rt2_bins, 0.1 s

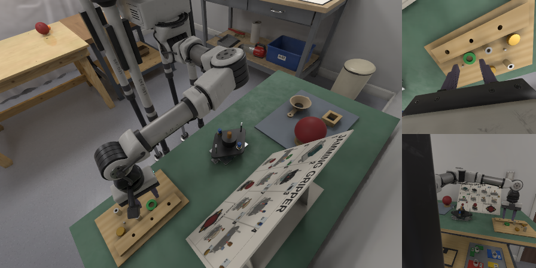R 584 -425 63, 0 0 -100, -18 -98 -1, 47. Base. Camera 887 -409 618, -51 38 -77, 67 73 -9

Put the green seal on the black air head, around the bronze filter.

0 128 128 119 128 128 128 147 128 128 128
